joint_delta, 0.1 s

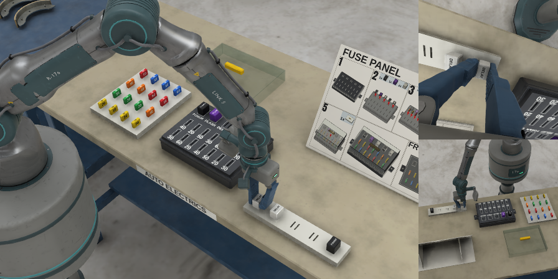R joints 61 53 96 0 32 -50, 310 -505 36, -1 1 -100, 18 98 1, 21. Torso joints 305. Base. Camera -552 -984 1221, 59 41 -70, 50 -86 -8

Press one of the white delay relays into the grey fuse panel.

R500488504500508500479
